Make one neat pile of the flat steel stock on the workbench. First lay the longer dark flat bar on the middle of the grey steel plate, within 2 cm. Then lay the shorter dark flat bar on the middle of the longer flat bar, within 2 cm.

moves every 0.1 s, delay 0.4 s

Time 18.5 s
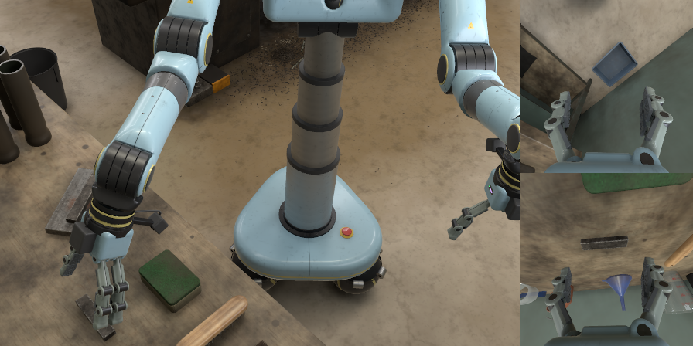C546 R432682363464585461567494426104e466634463 L598683392500600500600500497104e601651467

hold
hold
hold
hold
R498508501
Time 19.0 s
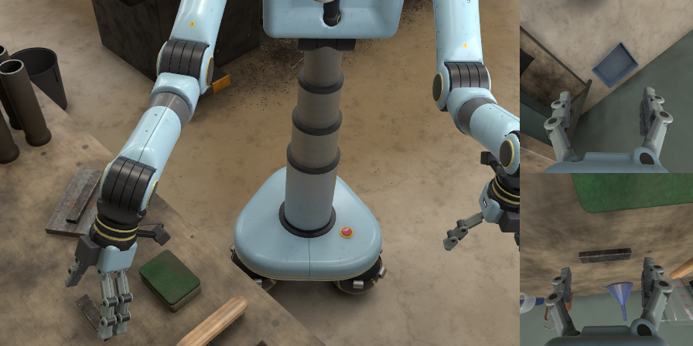C546 R432687362464585461567494426104e466643463 L598688392500600500600500497104e601658467

R496515502500501500500
R497515502
R499508501
R501503501
hold
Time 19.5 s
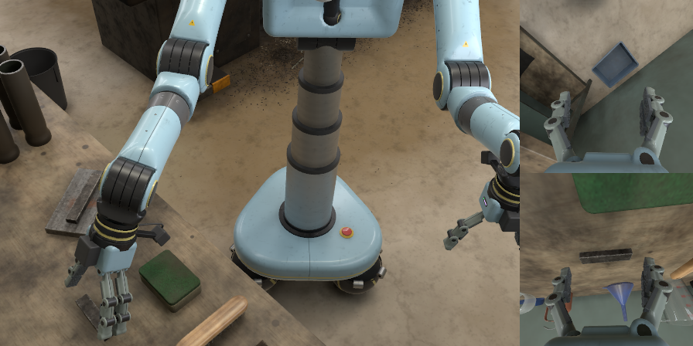C546 R432689363464585461567494426104e466643463 L599688392500600500600500497104e601658467

hold
R500499500499500500468
hold
R500500501500500500500
R499500501
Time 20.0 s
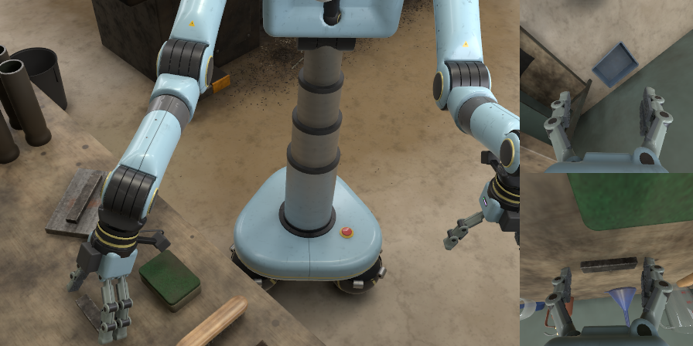C546 R431693363464585461566494425104e466643464 L598688392500600500600500497104e601658467

hold
hold
hold
hold
R500497500 L500497500
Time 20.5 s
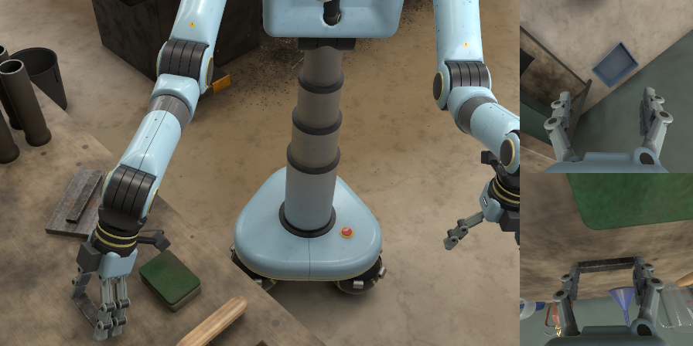C546 R431692363464585460566493425083e466644464 L599688392500600500600500497104e601658467

R500491500e501489500 L500490500e500490500
R500481500e501479500 L500481500e500481501
R501471500e500473500 L500473501e500474500
R501470502e500475501 L500474502e500475500
R501474501e500475501 L500475501e500476501
R500477500e500474500 L500478500e500476501
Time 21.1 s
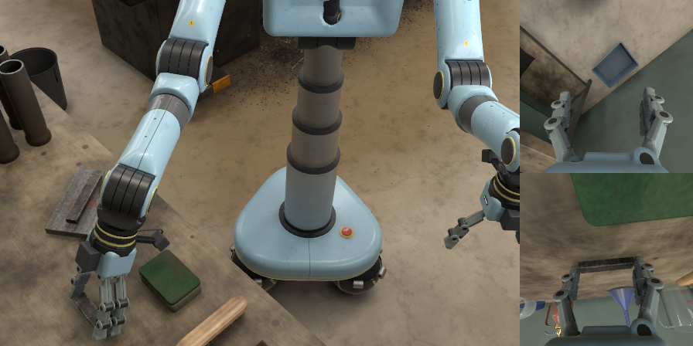C546 R431689363464585461566494425083e466640464 L598685391500600500600500497104e601654467

R500479500e501474500 L500479501e500477501
R500483501e501475500 L500484501e500479502
Re501481500 L500491501e500486502
hold
hold
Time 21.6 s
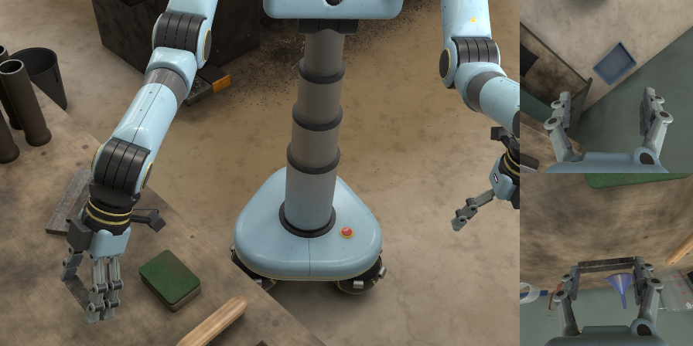C546 R431678363464585461566493425083e466629464 L598674392500600500600500497104e601644467

hold
hold
hold
R497498514500506500500
R493498530500512500500
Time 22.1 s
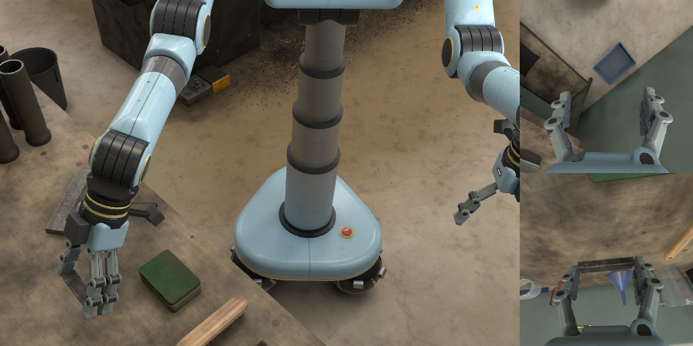C546 R431675363464585461566494425083e466622464 L598671392500600500600500497104e601639467

R488500548500520500500
R484499557500526500500 L500499501
R482499563501530501500
R481499565501532501500
R481501567501532500500
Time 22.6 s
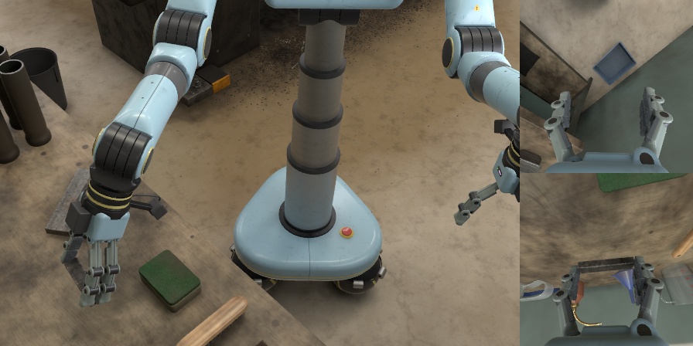C546 R430674370461585464558493419083e466630467 L598671392500600500600500497104e601639467

R481503568501531500500
R483508565502528500500 L500499501
R485512559502525500500
R489514545501516500500
R493513530501508500500
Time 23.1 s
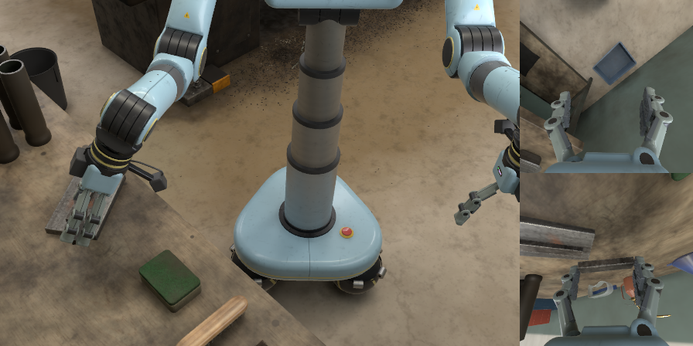C546 R421675405448585490507492401083e459652486 L598671392500600500600500497104e601638467

R496509515
hold
hold
hold
hold
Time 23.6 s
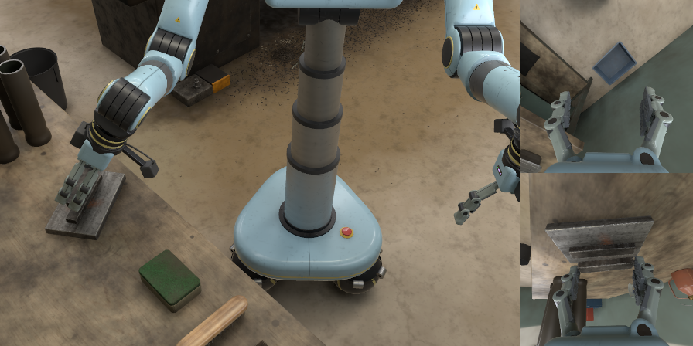C546 R416681425447585504483493402083e453659497 L598671392500600500600500497104e601639467

R499506501
R497512501
R497512501
R498506500499500500520
hold
hold
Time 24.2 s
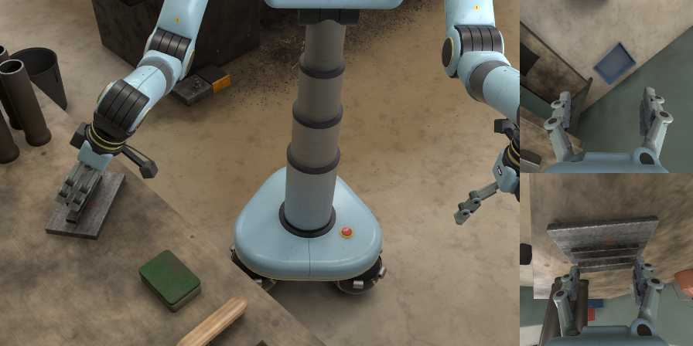C546 R416682425447585504483494402083e453659497 L598671392500600500600500497104e601639467

hold
hold
hold
R500489501
R500476500500500501500
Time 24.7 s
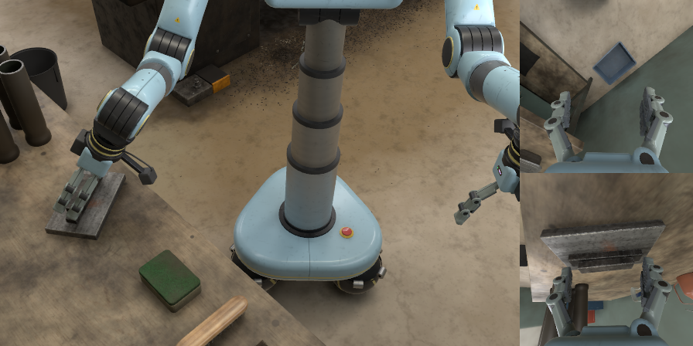C546 R415685425447585504482493402103e453659498 L599671392500600500600500497104e601639467

R499463499496500503500
R499457499492500504500
R499454499488500506500
R499454499485500508500
R500462499485500509500
R500471499488501507500
